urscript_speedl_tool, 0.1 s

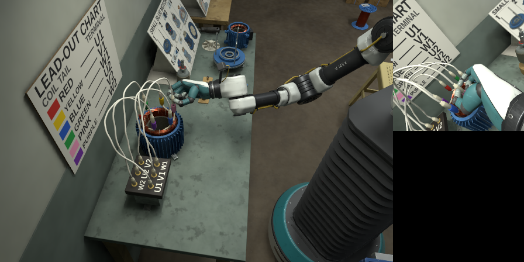R -88 704 716, -76 24 -60, -61 4 79, 1, tips 18 35 106, 19 56 108, 6 45 63, -10 43 56, -22 42 51. Base. Camera 911, 0 77 64, 100 0 0

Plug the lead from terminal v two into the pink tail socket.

speedl(in_tool([0.000, 0.000, 0.000, 0.00, 0.00, 0.00]), a=5)
rq_move(255)
set_thumb([0.000, 0.000, 0.000])
set_index([0.000, 0.000, 0.000])
set_middle([0.000, 0.000, 0.000])
set_ring([0.000, 0.000, 0.000])
set_little([0.000, 0.000, 0.000])
set_base([0.000, 0.000, 0.00])
